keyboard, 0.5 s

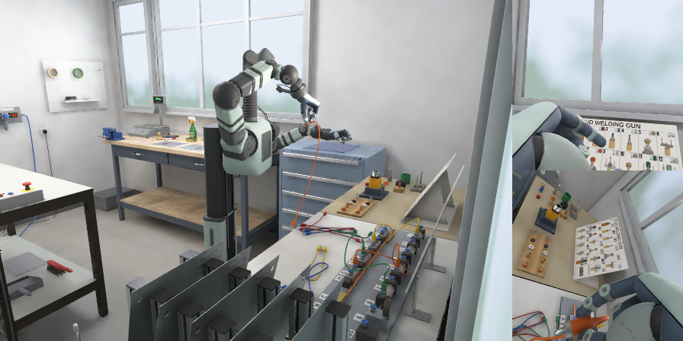R 201 162 1365, -1 100 1, 94 0 35, 0, tips 10 32 104, 25 46 105, 6 38 52, -8 36 47. L 470 313 1837, 30 42 -86, -89 45 -9, 17, tips 13 -19 105, 13 -60 105, 6 -37 62, -8 -34 55. Base. Camera 632, 0 25 97, 100 1 0

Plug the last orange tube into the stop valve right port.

R> d2 f70 s88 k13 e11 thumb 4 0 0 index 0 1 1
